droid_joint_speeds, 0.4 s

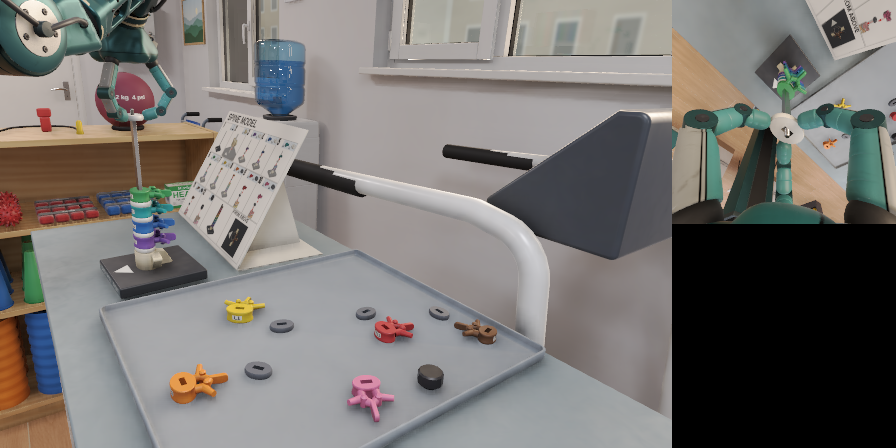R joints -40 45 77 39 -103 125, 441 394 1142, 0 0 -100, 35 -94 0, 34, tips 0 -25 136, 22 13 136, -22 13 136. Torso joints 842. Base. Camera 272 -439 1231, 55 77 -31, 82 -57 4

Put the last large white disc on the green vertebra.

[0.00, -0.02, -0.03, 0.00, 0.03, -0.03, 0.79, 0.000, 0.000, 0.000, 0.001, 0.002, 0.000, 0.000, 0.000, 0.000, 0.000, 0.000, 0.000, 0.000]
